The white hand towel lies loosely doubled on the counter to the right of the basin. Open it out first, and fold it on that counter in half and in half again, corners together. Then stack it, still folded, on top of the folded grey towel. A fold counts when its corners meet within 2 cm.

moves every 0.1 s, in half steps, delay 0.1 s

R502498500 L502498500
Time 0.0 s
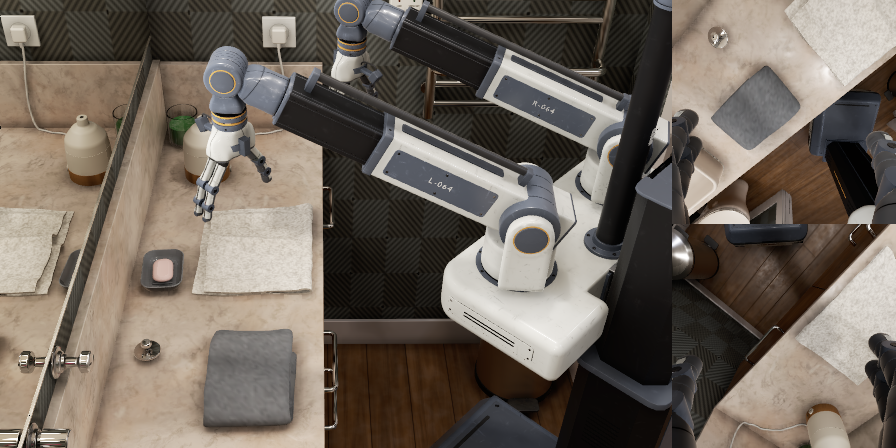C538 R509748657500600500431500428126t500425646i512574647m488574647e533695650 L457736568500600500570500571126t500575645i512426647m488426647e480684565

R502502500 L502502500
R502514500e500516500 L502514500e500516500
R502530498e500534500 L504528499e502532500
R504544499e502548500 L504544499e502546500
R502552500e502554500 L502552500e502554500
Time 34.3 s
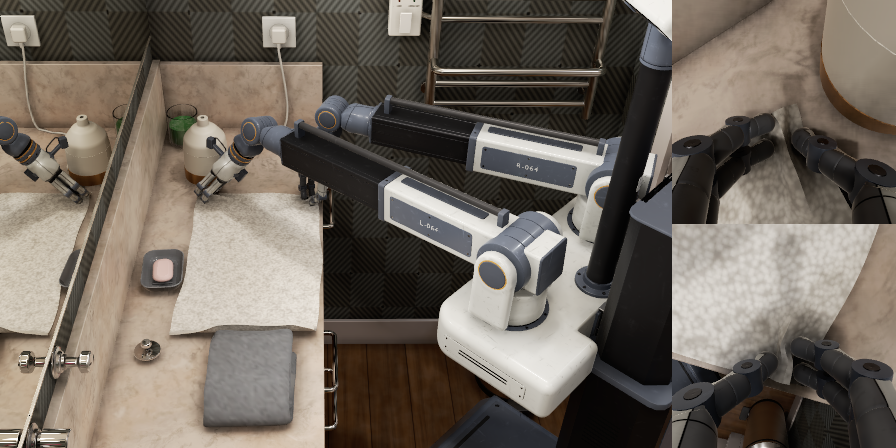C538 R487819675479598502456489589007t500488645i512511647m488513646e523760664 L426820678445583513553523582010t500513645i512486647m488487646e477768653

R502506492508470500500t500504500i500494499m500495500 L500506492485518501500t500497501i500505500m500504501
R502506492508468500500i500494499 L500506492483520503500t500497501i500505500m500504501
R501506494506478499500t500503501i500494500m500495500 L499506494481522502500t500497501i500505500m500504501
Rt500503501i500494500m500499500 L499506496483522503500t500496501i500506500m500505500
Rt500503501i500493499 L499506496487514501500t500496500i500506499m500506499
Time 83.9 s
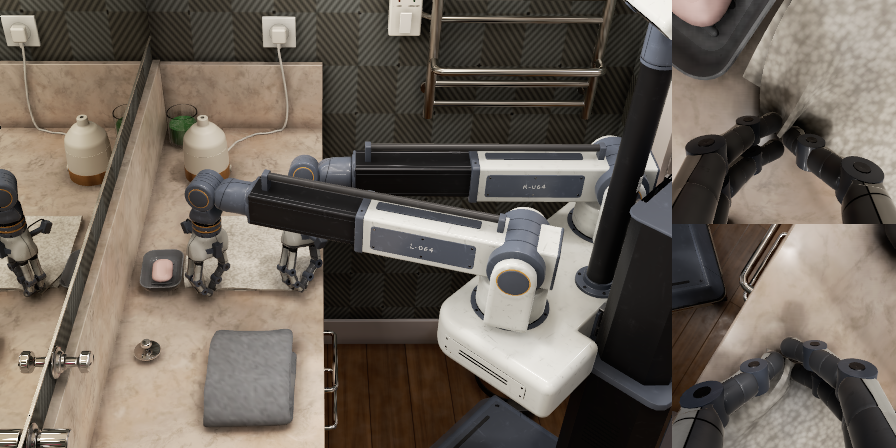C538 R483819599496594466421476443000t500491645i512504647m488512647e511762619 L436820597496600494576506565000t500508646i512492648m488495647e461759592

R500506500t500527484i500479487m500475488 Lt500493497i500508496m500504497
Rt500529482i500478487m500473486 Lt500481491i500518492m500512493
Ri500483489 Lt500472482i500526486m500519488
R500502500t500526483 L500502500t500470480i500528484m500520487
R501486504 L501486504
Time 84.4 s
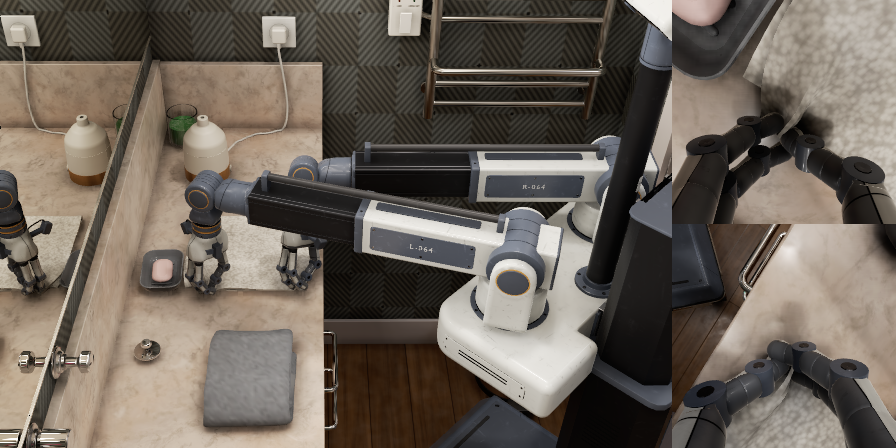C538 R483819599496594466421476443000t500496643i512496643m488511647e511762619 L436820597496600494576506565000t500505644i512492647m488502644e462759592

R500466510 L500466508m500517489
R501446515 L501446513
R501436515 L501434515
R503444513 L503442515
R502460511 L502458511
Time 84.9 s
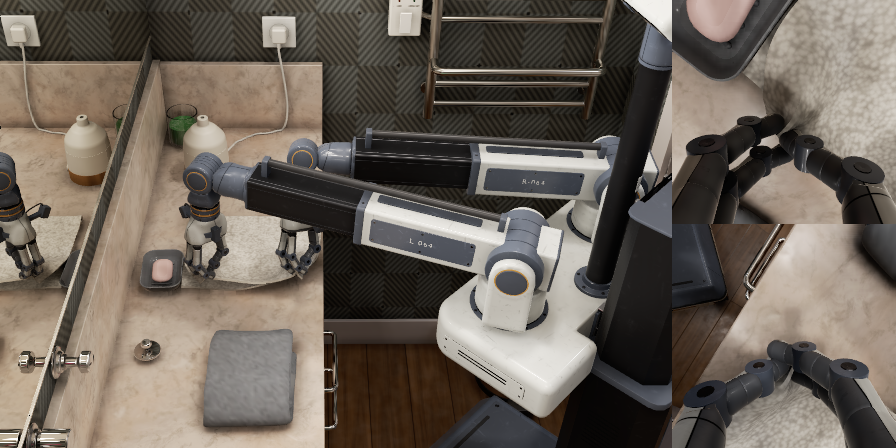C538 R483807602496594466421476443000t500496643i512496643m488511647e511752622 L435809600496600494576507565000t500505644i512493647m488502643e461749595

R503478507 L503478505
R502490502
hold
hold
hold
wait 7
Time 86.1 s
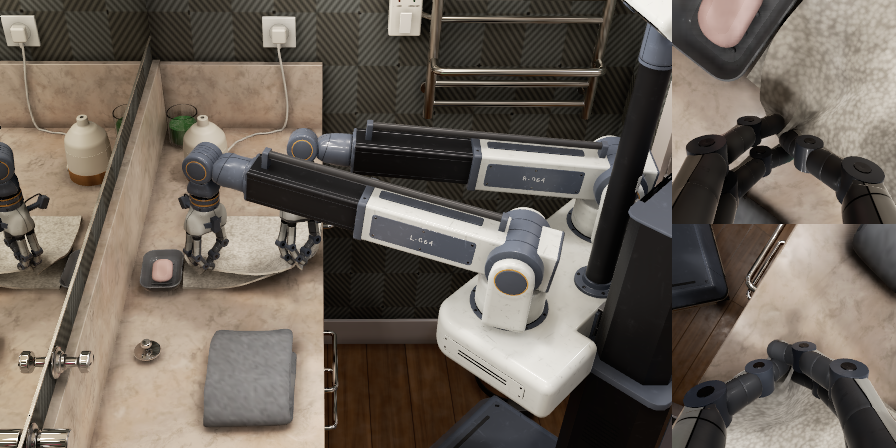C538 R483805602497594466421476443000t500496643i512496643m488511647e510750622 L436806600496600494576506565000t500505644i512493647m488502643e461747596

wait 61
R502512492 L502514500
R503528484 L500532500
R504540480 L500544498502502500500
R503540484 L502542498
R502538490 L502534500
